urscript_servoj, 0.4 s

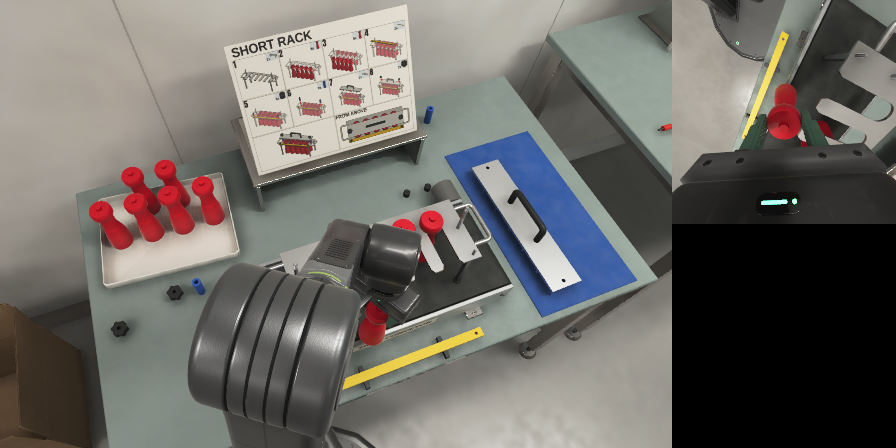R joints 46 22 110 0 48 24, 257 -295 244, 0 0 -100, 94 35 0, 48. Torso joints 467. Base. Camera 40 -63 1082, 42 -26 -87, -51 -86 1
servoj([0.7952, 0.3819, 1.9185, -0.0015, 0.8462, 0.4234])
rq_move(144)
set_torso([0.467])
set_base([0.000, 0.000, 0.0000])

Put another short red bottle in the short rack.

servoj([0.7924, 0.4024, 1.9338, -0.0013, 0.8095, 0.4261])
rq_move(166)
